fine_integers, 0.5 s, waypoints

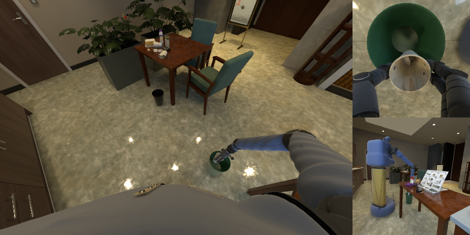R 567 -421 329, -2 19 -98, -71 69 15, 71, tips 0 -52 177, 15 42 178, -15 43 178. Base. Camera 130 -2 1588, 59 5 -80, 8 -100 -1
56702,-42090,32874,-11748,28352,2883,7137,0,-5157,17699,1517,4191,17836,-1517,4269,17843,0,0,0

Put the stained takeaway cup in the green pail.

55774,-43042,23493,-12354,27794,1480,7004,0,-5083,17701,1517,4040,17819,-1517,4183,17833,19,8,1
